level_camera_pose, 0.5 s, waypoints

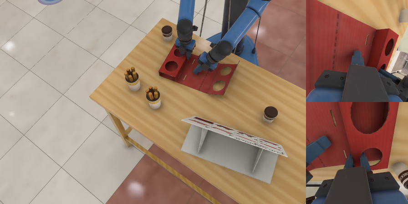R 8 1395 1022, 0 100 0, -90 0 44, 23. L 58 1417 933, -60 80 1, -74 -55 38, 0. Camera 1436, -11 88 47, 99 12 0
R502849506500600500410500544023 L514854483440580501426445538000

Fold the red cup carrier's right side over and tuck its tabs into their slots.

R502850505499600500410499544013 L515855483441581501425445538000
